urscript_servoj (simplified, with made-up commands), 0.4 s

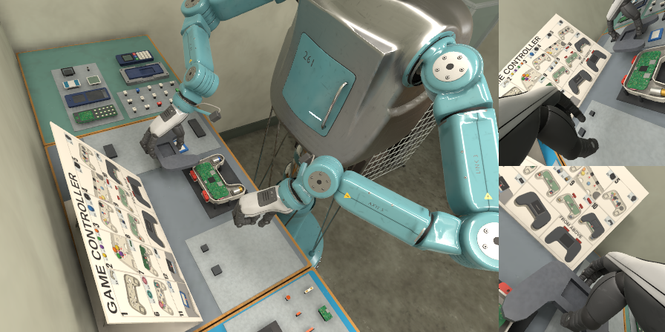R joints 53 37 -80 108 18 -73 77, 472 -134 64, 3 1 -100, 100 0 3, 57, tips 15 9 125, 21 81 125, 4 82 125. L joints 41 59 -63 128 33 -61 45, 399 191 110, 0 0 -100, -91 42 0, 21, tips 15 -22 124, 15 -72 125, 7 -43 74. Torso joints 408. Base. Camera 687 462 756, -44 -49 -76, -84 52 15
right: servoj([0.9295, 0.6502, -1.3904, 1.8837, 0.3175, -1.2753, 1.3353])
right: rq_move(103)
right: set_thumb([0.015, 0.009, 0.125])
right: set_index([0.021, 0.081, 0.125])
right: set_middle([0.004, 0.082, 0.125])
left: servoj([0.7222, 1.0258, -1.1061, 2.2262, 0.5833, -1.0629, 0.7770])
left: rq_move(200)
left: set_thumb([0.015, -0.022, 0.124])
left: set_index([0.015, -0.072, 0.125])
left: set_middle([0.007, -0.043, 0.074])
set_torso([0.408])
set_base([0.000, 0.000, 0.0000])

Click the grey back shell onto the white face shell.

right: servoj([0.9019, 0.4474, -1.4421, 1.9225, 0.2719, -1.4840, 1.4382])
right: rq_move(142)
right: set_thumb([0.016, 0.022, 0.124])
right: set_index([0.021, 0.073, 0.125])
right: set_middle([0.004, 0.075, 0.125])
left: rq_move(199)
